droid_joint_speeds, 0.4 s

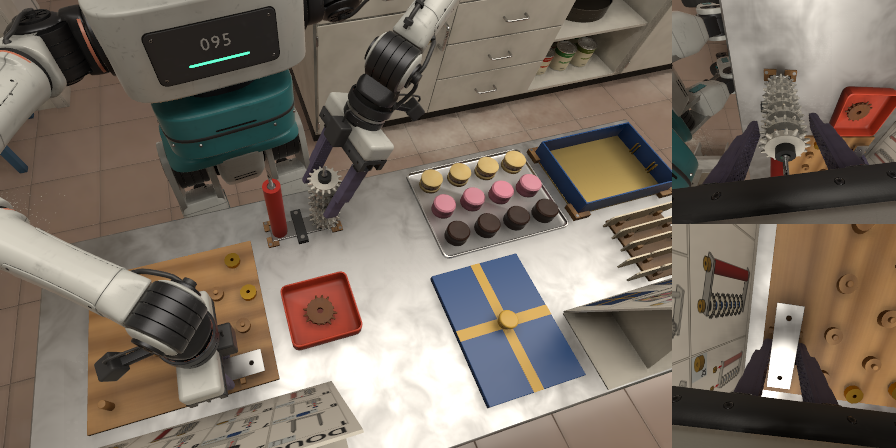R joints 103 25 -110 73 -75 80 -38, 559 -158 908, 1 0 -100, -99 12 -1, 35. L joints -37 138 43 128 131 -42 150, 356 91 983, 4 -43 -90, 100 9 0, 72. Torso joints 330. Base. Camera 741 -61 1573, -46 22 -86, 40 92 2

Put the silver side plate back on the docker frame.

[0.01, 0.00, 0.01, 0.00, 0.01, 0.02, 0.00, 0.80, 0.01, -0.01, 0.01, -0.01, 0.02, -0.03, -0.01, 0.44, 0.000, 0.000, 0.000, 0.000]
